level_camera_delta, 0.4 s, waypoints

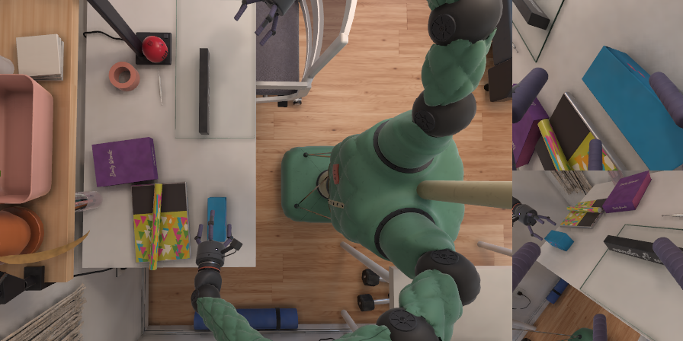R -1 775 412, -63 25 -73, -76 -1 65, 102. L -119 912 -137, 0 66 76, 87 37 -33, 95. Camera 1761, 2 100 3, 100 -2 0

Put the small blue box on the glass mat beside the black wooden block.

R500500500500500500500 L500549519500500500500
